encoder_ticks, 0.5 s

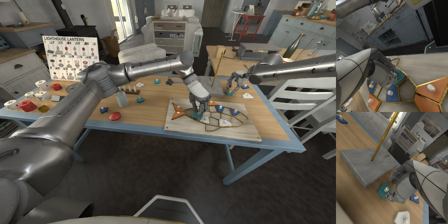R joints 103 61 -123 87 90 -19 35, 800 -323 33, 7 2 -100, 95 32 7, 36, tips 14 25 134, 25 76 136, 7 77 135, -11 43 71. L joints 81 31 -63 91 123 -72 -65, 548 -91 43, -3 -17 -99, 70 70 -14, 0, tips 17 -41 134, 27 -60 136, 7 -56 134, -11 -46 60. Torso joints 556. Base. Head 7 45. Camera 137 9 442, 69 9 -72, 13 -99 0
3217,2747,653,3043,3070,1834,2446,36,14,25,134,25,76,136,7,77,135,-11,43,71,2973,2402,1335,3088,3445,1232,1310,0,17,-41,134,27,-60,136,7,-56,134,-11,-46,60,556,0,0,2048,2130,2564

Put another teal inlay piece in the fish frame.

3215,2746,652,3042,3067,1835,2448,35,15,26,134,25,74,136,7,76,135,-11,43,71,2970,2400,1335,3085,3446,1230,1309,0,18,-54,129,24,-51,133,6,-51,133,-11,-46,60,556,0,0,2048,2130,2564
